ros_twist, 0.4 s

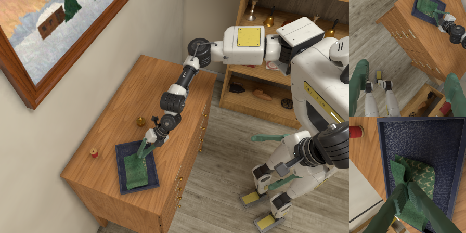R 777 -280 74, 61 -2 -79, -79 1 -61, 2. L 512 140 536, 18 -42 -89, -9 -91 41, 124. Camera 894 368 1242, -24 -54 -81, -91 41 0

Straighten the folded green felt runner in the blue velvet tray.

right_twist: {linear: {x: 0.068, y: 0.051, z: 0.093}, angular: {x: -0.46, y: -0.03, z: 0.41}}
right_gripper: {position: 0.000}
left_twist: {linear: {x: 0.000, y: 0.000, z: 0.000}, angular: {x: 0.00, y: 0.00, z: 0.00}}
left_gripper: {position: 0.124}
